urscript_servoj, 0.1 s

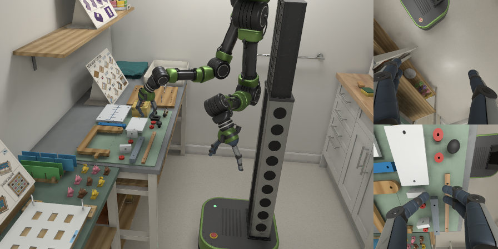R joints -33 15 82 -22 -62 -144, 560 43 127, 2 1 -100, -100 -3 -2, 25, tips 0 -22 146, 12 21 147, -12 21 147. L joints 65 -18 125 -38 -98 -113, 138 487 168, 0 -6 -100, -78 62 -3, 126, tips 0 75 145, 12 -74 147, -12 -74 147. Torso joints 816. Base. Camera 197 1708 949, 8 -89 -46, -99 -10 3
servoj([-0.5727, 0.2649, 1.4263, -0.3863, -1.0742, -2.5201]) # right
rq_move(204) # right
set_thumb([0.000, -0.022, 0.146]) # right
set_index([0.012, 0.021, 0.147]) # right
set_middle([-0.012, 0.021, 0.147]) # right
servoj([1.1298, -0.3059, 2.1751, -0.6583, -1.7035, -1.9655]) # left
rq_move(0) # left
set_thumb([0.000, 0.075, 0.145]) # left
set_index([0.012, -0.074, 0.147]) # left
set_middle([-0.012, -0.074, 0.147]) # left
set_torso([0.816])
set_base([0.000, 0.000, 0.0000])

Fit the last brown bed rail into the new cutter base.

servoj([-0.5884, 0.2633, 1.4091, -0.3998, -1.0622, -2.4957]) # right
set_thumb([0.000, -0.021, 0.146]) # right
